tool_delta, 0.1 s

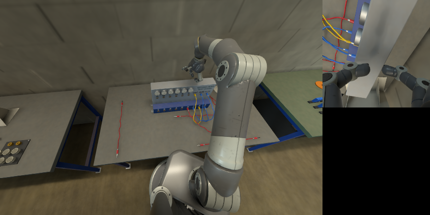R 264 591 674, 10 99 10, -41 -5 91, 23, tips 0 -24 158, 30 125 157, 0 22 160, -30 125 157. Base. Head 24 56. Camera 1698, 0 83 55, 100 0 0

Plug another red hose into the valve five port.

R540536497497501476501t500500500i500500499m500500500r500500500 B500500500
